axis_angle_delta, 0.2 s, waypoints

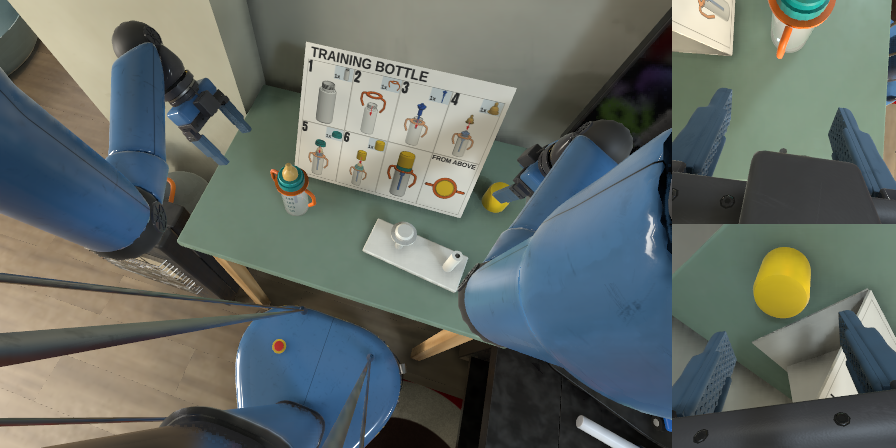R 518 -311 117, 27 19 -95, -89 43 -17, 83. L 380 266 170, -5 -54 -84, -100 8 0, 80. Base. Camera 11 -91 764, 40 15 -90, 33 -94 0

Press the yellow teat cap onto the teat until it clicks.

right position: 0.5 0.2 -2.0; rotation: -0.42 0.51 0.75 14.6
left position: 0.1 0.0 0.1; rotation: 0.92 0.25 0.30 0.3
base: 0.0 0.0 0.0
